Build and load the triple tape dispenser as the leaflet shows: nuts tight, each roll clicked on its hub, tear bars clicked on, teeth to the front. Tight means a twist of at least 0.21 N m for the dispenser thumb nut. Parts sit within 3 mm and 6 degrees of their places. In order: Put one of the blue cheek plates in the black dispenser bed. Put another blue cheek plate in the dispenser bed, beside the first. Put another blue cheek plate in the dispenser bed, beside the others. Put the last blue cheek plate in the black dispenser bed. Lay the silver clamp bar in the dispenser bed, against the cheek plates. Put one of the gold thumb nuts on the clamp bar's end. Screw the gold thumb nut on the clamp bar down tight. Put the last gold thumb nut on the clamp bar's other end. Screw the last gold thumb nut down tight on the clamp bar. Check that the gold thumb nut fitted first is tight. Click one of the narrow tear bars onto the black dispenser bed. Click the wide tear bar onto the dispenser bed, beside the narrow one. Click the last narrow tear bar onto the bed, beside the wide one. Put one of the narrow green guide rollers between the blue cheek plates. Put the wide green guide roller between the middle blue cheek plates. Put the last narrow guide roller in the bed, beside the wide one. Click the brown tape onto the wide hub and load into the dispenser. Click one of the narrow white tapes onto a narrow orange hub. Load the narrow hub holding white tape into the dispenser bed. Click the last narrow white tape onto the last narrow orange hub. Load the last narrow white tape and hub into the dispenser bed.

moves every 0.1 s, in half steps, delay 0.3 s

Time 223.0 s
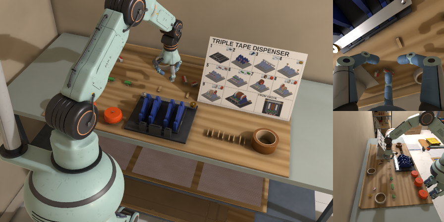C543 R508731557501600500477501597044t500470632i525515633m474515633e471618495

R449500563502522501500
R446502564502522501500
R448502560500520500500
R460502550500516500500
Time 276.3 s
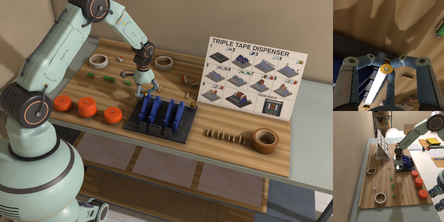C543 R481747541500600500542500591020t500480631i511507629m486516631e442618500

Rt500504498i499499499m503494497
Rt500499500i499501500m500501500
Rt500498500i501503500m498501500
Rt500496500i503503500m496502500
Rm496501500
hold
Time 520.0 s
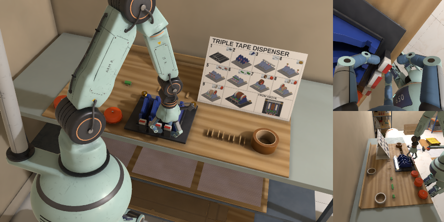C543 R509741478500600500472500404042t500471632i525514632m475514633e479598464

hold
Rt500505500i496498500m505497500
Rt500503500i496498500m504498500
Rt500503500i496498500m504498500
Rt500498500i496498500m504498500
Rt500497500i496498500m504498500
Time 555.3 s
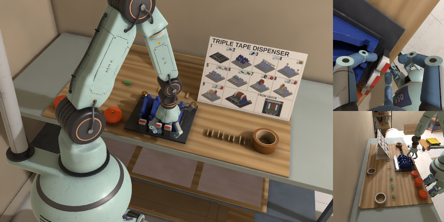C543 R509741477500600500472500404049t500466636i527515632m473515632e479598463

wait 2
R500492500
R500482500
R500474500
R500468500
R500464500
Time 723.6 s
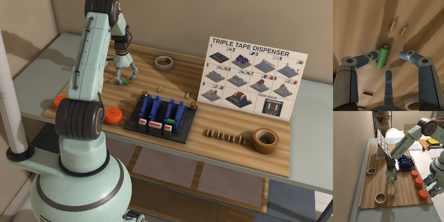C543 R455750573500600499537501593058t500463646i532518647m468519646e450628509

R500506500503500499500
hold
R500500500500500500500
hold
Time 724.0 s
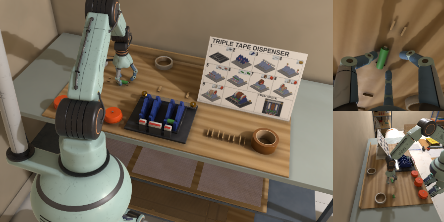C543 R455751573500600499537501593058t500463646i532518647m468519646e450629509

hold
hold
Rt500505500i495497500m504498500
hold
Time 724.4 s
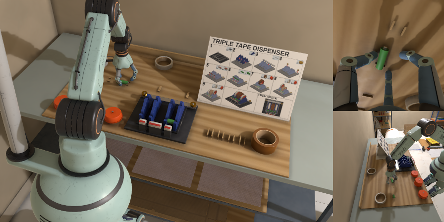C543 R455751573500600500537500593058t500463646i532518647m468519646e450629509

Rm504497500
Rt500505500i495497500m504497500
Ri495497500m504497500
Rt500505500m504498500
Rt500505500i495497500m504498500
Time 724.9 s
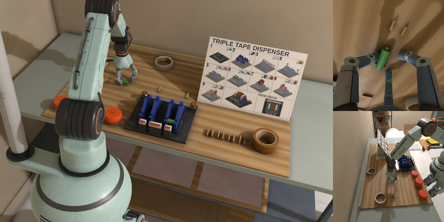C543 R455751573500600500537500593048t500468646i527516647m472516646e450629509

Rt500505500i495497500m504498500
Rt500505500i495497500m504498500
Rt500499500i495497500m504498500
Rt500499500i495497500m504498500
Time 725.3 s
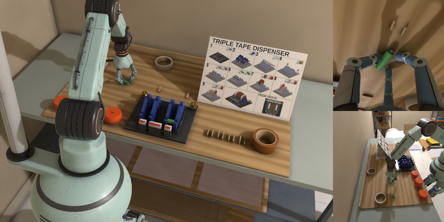C543 R455751573500600500537500593037t500474647i522513647m476514646e450629509

Ri495497500m504498500
Ri495497500m504498500
Ri495497500m504498500
Ri494497499m504497500
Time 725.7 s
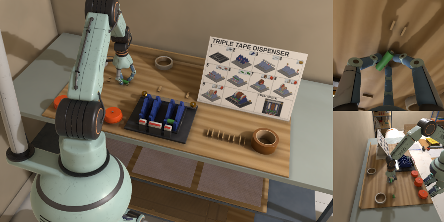C543 R455751573500600500537500593030t500474647i517510647m481511646e450629509

Ri494497499m504497500
Ri494496499m504497500
Ri495497500m504498500
Ri495497500m504498500
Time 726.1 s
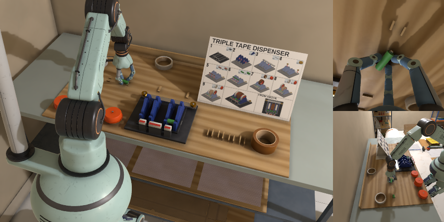C543 R455751573500600500537500593023t500474647i512507647m485509647e450629509

Ri494496499m504498500
Rm504497500
Rm505497500
Rm505497500
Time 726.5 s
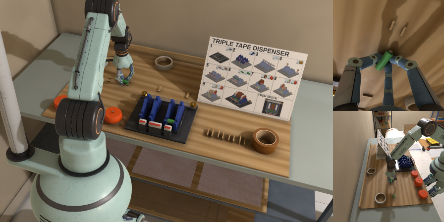C543 R455751573500600500537500593018t500473647i509506648m489506647e450629509

Rt500503499i496497498m502499499
Rt500506498i492495495m505497496
Rt500510496i487492492m508495493
R501498498m509495494
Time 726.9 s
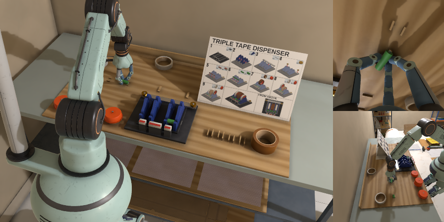C543 R455751573500600500537500593014t500473647i507505648m493504648e450629509

R500494500t500509497
R500492500i490493494
R500490500
R499482502
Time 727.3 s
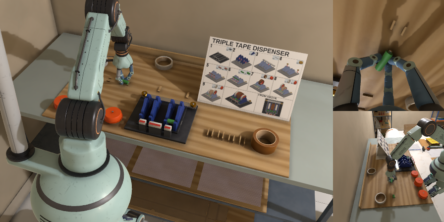C543 R455751573500600500537500593011t500474646i505504647m493504646e450629509

R499474502
R500482500
R500494500
hold
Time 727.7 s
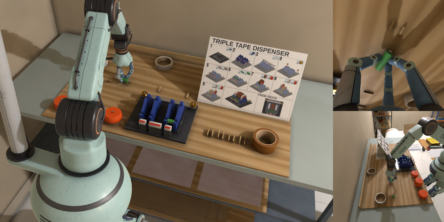C543 R455747573500600500537500593011t500474647i506504647m493504646e450627508

hold
R503488499500508500500
R504476495500518500500
R504466493500524500500
R507462492500530500500
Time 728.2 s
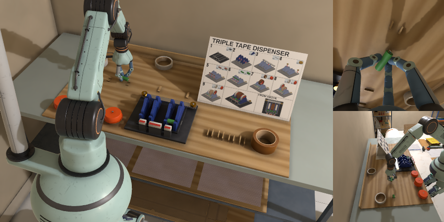C543 R455746573500600500538500592011t500474647i506504647m493504646e450626507

R509462486500534500500
R513468481498534499500
R515472475499532497500
R517474470501532496500
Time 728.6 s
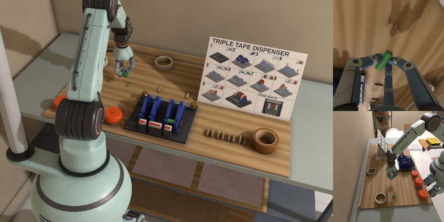C543 R456738571500600500556499583011t500474647i506504647m493504646e450621504

R518474466501534496500
R519476464499534496500
R518480466499532496500
R515482469500534494500
